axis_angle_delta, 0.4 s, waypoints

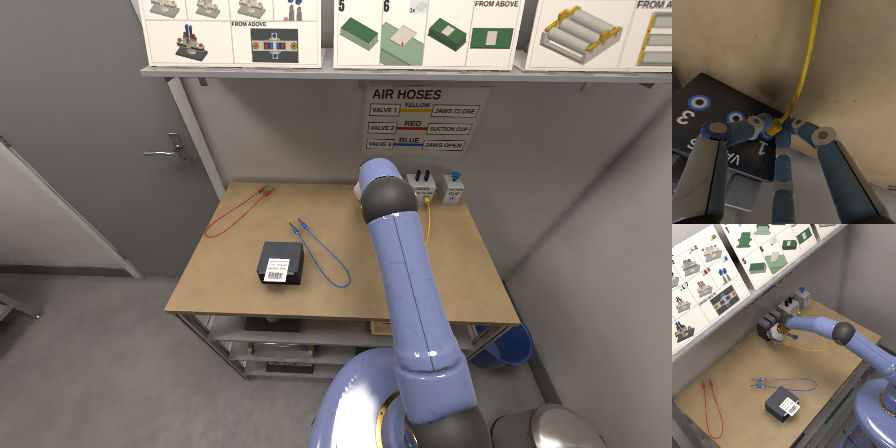R 757 74 46, 49 -1 -87, 1 100 0, 6, tips 0 -23 145, 5 1 146, -4 1 146. Base. Camera 19 154 695, 68 3 -73, 4 -100 0

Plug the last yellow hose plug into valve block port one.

position: 1.5 0.1 0.1; rotation: 0.06 -0.87 0.48 0.4; gripper: 3.6; thumb: 0.0 2.9 -1.6; index: -3.7 -1.9 -3.7; middle: 3.6 -1.9 -3.8
